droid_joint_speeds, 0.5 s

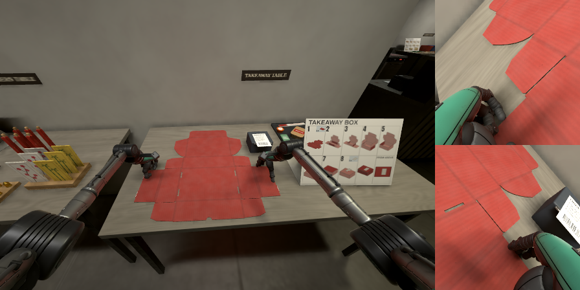R joints 38 31 -27 70 41 -65 -4, 587 -280 804, -16 -4 -99, 95 25 -16, 96, tips 15 -12 123, 21 106 124, 5 108 125, -13 107 122, -28 104 102. L joints 50 19 -29 44 37 -57 -7, 642 266 780, -16 3 -99, -97 18 16, 19, tips 17 -24 107, 17 -71 108, 6 -44 74, -10 -40 66, -22 -39 60. Torso joints 300. Base. Head -5 35. Camera 118 -8 1367, 77 -7 -63, -9 -100 1

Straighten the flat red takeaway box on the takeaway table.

[-0.18, 0.10, 0.04, 0.28, 0.00, -0.04, 0.11, 0.00, 0.000, 0.000, 0.000, 0.000, 0.000, 0.000, -0.001, -0.004, 0.001, 0.000, 0.000, 0.000, 0.000, 0.000, 0.000, -0.27, 0.17, 0.03, 0.48, -0.02, -0.12, 0.17, 0.81, 0.000, 0.000, 0.000, 0.000, 0.002, 0.001, 0.000, 0.000, 0.000, 0.000, 0.000, 0.000, 0.000, 0.000, 0.000, 0.000, 0.000, 0.000, 0.000, 0.00, 0.00]
